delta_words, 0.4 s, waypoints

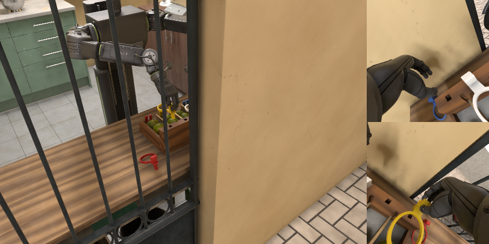R -62 624 994, 5 100 -6, 59 -8 -81, 9, tips 13 27 104, 20 49 105, 5 49 105, -8 34 50, -18 33 45. L 116 654 1101, 9 99 -12, -59 14 80, 31, tips 12 -18 105, 20 -61 106, 6 -61 106, -8 -34 55, -18 -33 50. Base. Camera 841, -2 57 82, 100 3 0

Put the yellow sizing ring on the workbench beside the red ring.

R left 90 down 36 near 74 tipnear 4 tipright 3 close 9t501515495i498494498m500493497r500501499l500501498 L left 60 up 14 near 18 tipaway 6 tipleft 4t500500500i500500500r500500500l501500499 B500500500
